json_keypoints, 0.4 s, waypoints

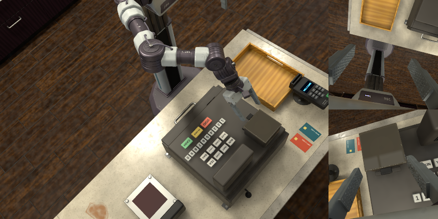R 732 -202 1178, 59 0 -81, 0 -100 0, 86. L 443 47 1431, 0 0 -100, 0 -100 0, 104. Camera 1054 -724 2412, -43 21 -88, 70 69 -18
{"right": {"points": [661.2, -201.7, 1274.9, 731.5, -148.6, 1177.7, 731.8, -254.7, 1177.8]}, "left": {"points": [442.6, 46.6, 1551.2, 442.5, -15.1, 1431.1, 442.5, 108.9, 1431.3]}}

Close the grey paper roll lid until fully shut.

{"right": {"points": [618.2, -201.3, 1314.1, 688.2, -139.5, 1216.6, 688.3, -263.2, 1216.7]}, "left": {"points": [444.7, 46.7, 1550.4, 444.4, -15.1, 1430.3, 444.4, 108.9, 1430.5]}}
